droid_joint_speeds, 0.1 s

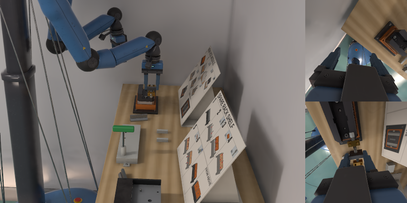R joints -35 20 85 0 -105 -55, 470 58 1004, 0 0 -100, 100 1 0, 42. L joints 29 -19 137 0 -111 -1, 295 334 1051, 11 6 -99, 47 -88 0, 94. Torso joints 845. Base. Camera 499 -1695 1700, -1 92 -40, 100 3 4

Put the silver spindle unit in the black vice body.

[-0.42, 0.31, -0.32, 0.00, 0.02, 0.42, 0.66, 0.00, 0.00, 0.00, 0.00, 0.00, 0.00, 0.00, 0.000, 0.000, 0.000, 0.00]
